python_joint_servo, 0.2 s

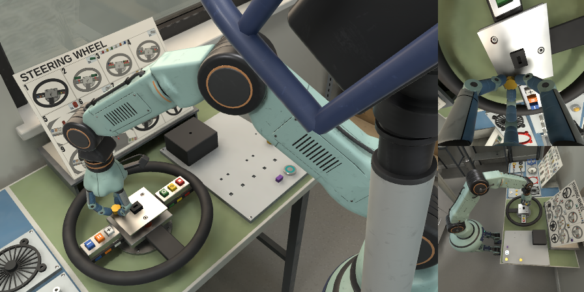R joints -23 37 80 -4 55 -101, 523 230 85, 1 1 -100, -59 81 0, 18, tips 0 -18 146, 15 8 146, -14 9 146. Torso joints 255. Base. Camera -84 494 823, 51 -53 -68, -75 -66 -5
arm.servo_j([-0.404, 0.641, 1.395, -0.072, 0.953, -1.762])
arm.gripper.move(0.018)
arm.move_thumb(0.000, -0.018, 0.146)
arm.move_index(0.015, 0.008, 0.146)
arm.move_middle(-0.014, 0.009, 0.146)
torso.move(0.255)
base.move(0.000, 0.000, 0.000)

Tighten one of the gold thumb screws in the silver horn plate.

arm.servo_j([-0.404, 0.641, 1.395, -0.073, 0.953, -1.656])
arm.gripper.move(0.003)
arm.move_thumb(0.000, -0.002, 0.139)
arm.move_index(-0.005, -0.002, 0.134)
arm.move_middle(0.005, -0.003, 0.134)
